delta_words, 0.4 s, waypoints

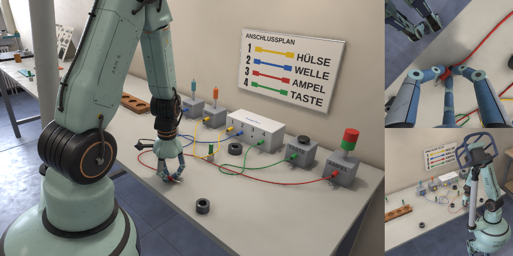R -76 560 740, 0 100 0, 47 1 89, 16, tips 0 -18 146, 13 7 146, -14 8 146. Base. Camera 574, 0 46 89, 100 0 0

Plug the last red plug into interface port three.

R right 2 down 7 away 1 tipaway 0 open 6t500530481i467482473m533480474 B500500500
